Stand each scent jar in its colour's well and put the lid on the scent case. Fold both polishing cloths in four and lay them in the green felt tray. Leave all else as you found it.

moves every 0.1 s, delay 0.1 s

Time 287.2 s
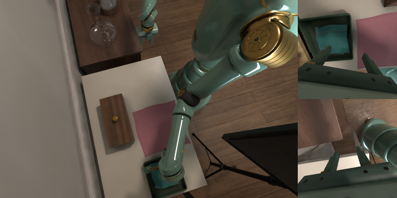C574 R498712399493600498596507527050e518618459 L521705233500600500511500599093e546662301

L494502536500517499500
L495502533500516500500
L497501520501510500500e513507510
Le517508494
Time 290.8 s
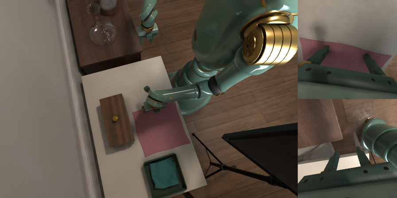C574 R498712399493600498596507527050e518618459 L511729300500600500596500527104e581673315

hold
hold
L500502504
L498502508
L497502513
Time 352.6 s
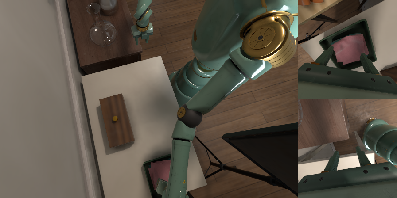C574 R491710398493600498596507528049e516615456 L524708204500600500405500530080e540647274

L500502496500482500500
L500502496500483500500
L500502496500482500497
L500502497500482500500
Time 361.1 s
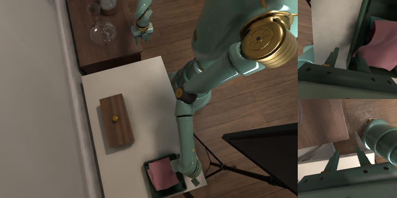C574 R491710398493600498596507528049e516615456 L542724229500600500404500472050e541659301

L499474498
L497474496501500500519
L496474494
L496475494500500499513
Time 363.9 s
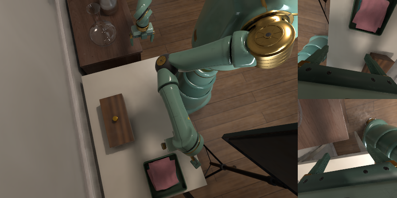C574 R492710398494600498596507527109e516615456 L532682252500600500404500473107e520640322

hold
hold
hold
hold
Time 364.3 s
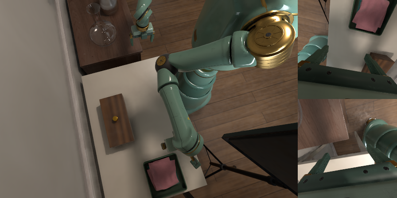C574 R491710398494600498596507527109e516615456 L532682252500600500404500473107e520640322

hold
hold
hold
hold
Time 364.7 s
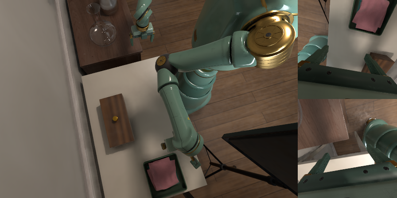C574 R491710398494600498596507527109e516615456 L532682252500600500404500473107e520640322

done
